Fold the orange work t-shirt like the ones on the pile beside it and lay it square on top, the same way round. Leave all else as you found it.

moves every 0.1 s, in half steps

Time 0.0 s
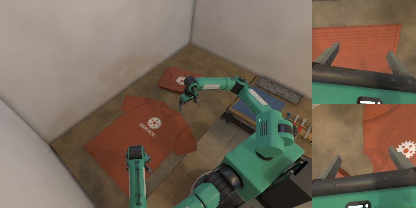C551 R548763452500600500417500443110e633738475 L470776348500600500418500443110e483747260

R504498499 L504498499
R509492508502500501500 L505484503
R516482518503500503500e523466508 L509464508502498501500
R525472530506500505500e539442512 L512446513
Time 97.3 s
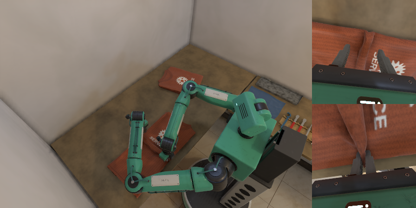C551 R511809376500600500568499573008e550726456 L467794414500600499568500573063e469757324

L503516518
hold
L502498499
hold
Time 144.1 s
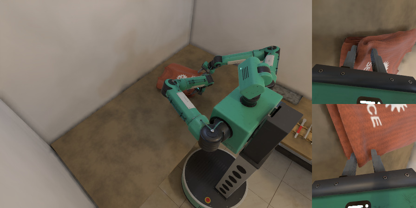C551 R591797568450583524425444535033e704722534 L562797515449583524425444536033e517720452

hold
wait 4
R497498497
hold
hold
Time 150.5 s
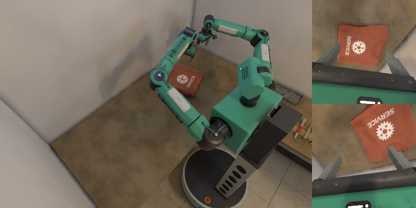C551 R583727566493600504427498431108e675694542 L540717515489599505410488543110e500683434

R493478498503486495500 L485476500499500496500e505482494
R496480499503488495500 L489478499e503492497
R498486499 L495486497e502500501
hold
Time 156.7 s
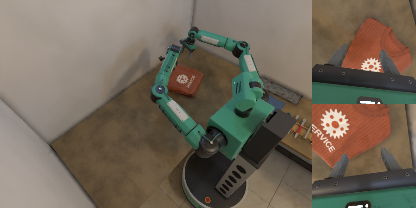C551 R555758584480598502444487582076e650717544 L517757530480598506492492599075e501715438

R477516513497532503500 L484520511499518502497
R474514512497532503500 L484522509499520502500
R474514512497532503496 L484522509499520502500
R474514512497532503500 L482522511497518503500e509512508
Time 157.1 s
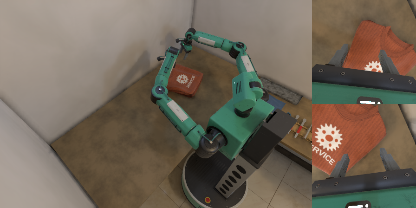C551 R549762587479598504466489594072e645718543 L513762533479597508507494600072e500718439

R474516512497530503500 L485522513497518503496e512510511
R475516514497530503500 L487522512499518502500
R477518513497530503496 L484524511499516502500
R476518511497530503500 L484524511499516502500
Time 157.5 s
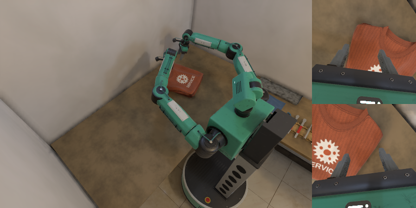C551 R544766591478597505489492599068e639720543 L510768536478597508520496598068e502721440

R474518510497530503500 L484522511499518504496
R476518511497530503500 L484522511499518504500
R476516511497528503496 L484524511499516502500
R476516511499528502500 L486522510499516502500
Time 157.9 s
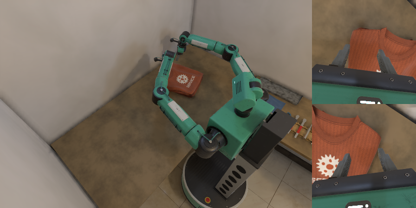C551 R539771594477597507512495599064e632722542 L506773539477597510532498595064e502724442

R476520511499528502500 L488520510499516502496
R478520511497526503500 L486520510499514502500
R480518510497526503497 L486522510499512502496
R479518508499526502500 L486526510
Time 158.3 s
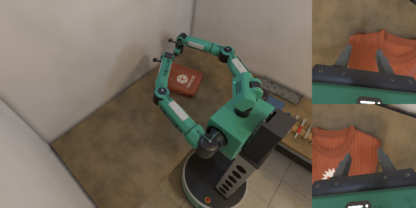C551 R533775597477597509532498595061e625725540 L503778542476597511542500591056e504727443

R479520506499522502494 L486528508500502500496
R474528505499514502500 L486532508
R473538506501506502494 L486534510502500499496
R472550504 L486534510
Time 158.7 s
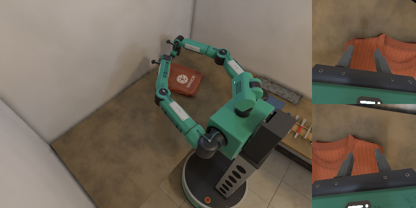C551 R528782599477597511542500591049e617729538 L500785545477597511543500590048e506732445

R473552502 L488530508
R483534499 L492518502
hold
R503496495
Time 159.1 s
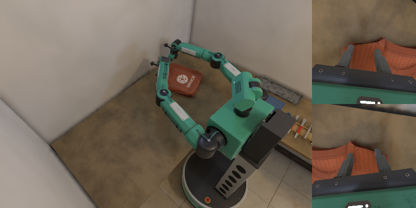C551 R524790600477597511542500591049e611734535 L498790547477597511543500590048e507735446

hold
hold
hold
R503504495 L501504498
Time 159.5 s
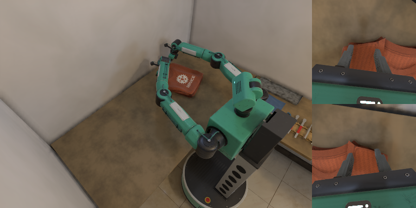C551 R524790600477597511542500591049e611734535 L498790547477597511543500590048e507735446

R505508494 L503508497
R505512494 L503514497e511504509
R505516494 L503518497e511504509
R505518494 L503518497e508516506
